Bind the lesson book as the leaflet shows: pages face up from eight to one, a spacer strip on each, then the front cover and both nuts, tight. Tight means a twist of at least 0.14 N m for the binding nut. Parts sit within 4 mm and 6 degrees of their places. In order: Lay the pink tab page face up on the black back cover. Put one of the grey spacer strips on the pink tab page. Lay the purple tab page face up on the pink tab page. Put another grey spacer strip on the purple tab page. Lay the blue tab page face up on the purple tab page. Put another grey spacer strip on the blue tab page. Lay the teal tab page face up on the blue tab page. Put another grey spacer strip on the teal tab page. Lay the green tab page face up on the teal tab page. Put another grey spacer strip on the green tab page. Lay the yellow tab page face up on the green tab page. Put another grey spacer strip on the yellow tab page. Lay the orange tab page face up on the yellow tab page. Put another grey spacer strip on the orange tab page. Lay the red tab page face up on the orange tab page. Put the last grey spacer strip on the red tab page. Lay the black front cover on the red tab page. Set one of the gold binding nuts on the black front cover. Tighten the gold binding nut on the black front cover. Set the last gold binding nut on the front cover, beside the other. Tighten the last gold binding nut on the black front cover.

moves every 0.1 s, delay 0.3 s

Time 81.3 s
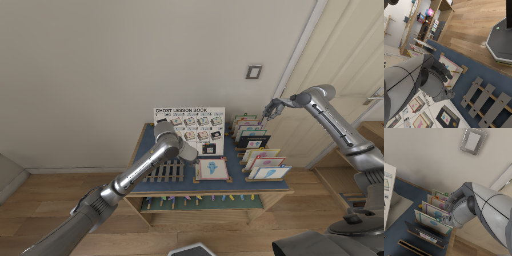C542 R606609396469595499494499600018t516533634i525568636m507568635r489569631e636590288 L492640342489594531405481525029t515472634i525427636m507426635r489457571e418625285 E488541

R499512519501502488500 L490503505489489494500
R499513518501501490500 L491504504491490494500
R498515514501501492500 L492510503493492496500
R498516510501501493500 L493517503494493497500
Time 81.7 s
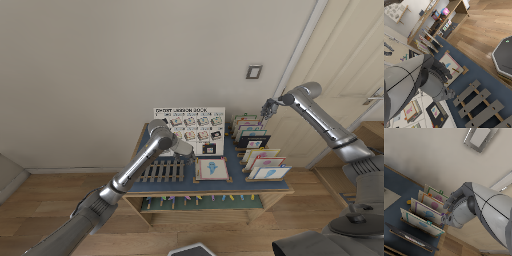C542 R608614404486599499496500600018t516533634i525568636m507568635r489569631e632588296 L488641344494599513401492510029t515472634i525427635m507426635r489457571e418626283 E488541

R498516505 L496521501496496498500
R499514501 L498521499
R500512499 L499517498
R500508498 L499512499
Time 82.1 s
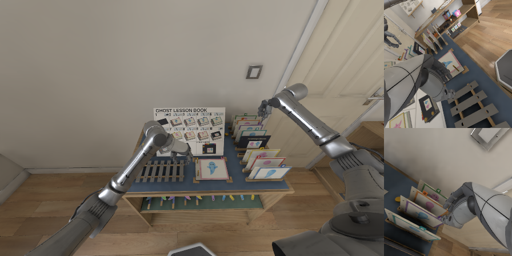C542 R608620410499600500497500600018t516533634i525568636m507568635r489569631e628590301 L485645345499600501400499498029t515472634i525427635m507426635r489457571e418628281 E488541

L499506499
R498500499
hold
hold
